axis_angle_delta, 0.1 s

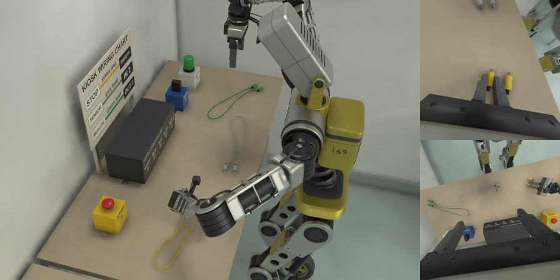R 313 -135 476, 0 0 -100, 0 100 0, 110. L 340 166 16, -24 -60 -77, -93 37 0, 14. Base. Camera 58 1185 1268, 19 -73 -66, -97 -26 1

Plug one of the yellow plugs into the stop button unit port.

right position: 0.0 0.0 0.0
left position: 0.1 0.1 1.1; rotation: 0.00 0.00 1.00 1.0; gripper: 0.0
base: 0.0 0.0 0.0
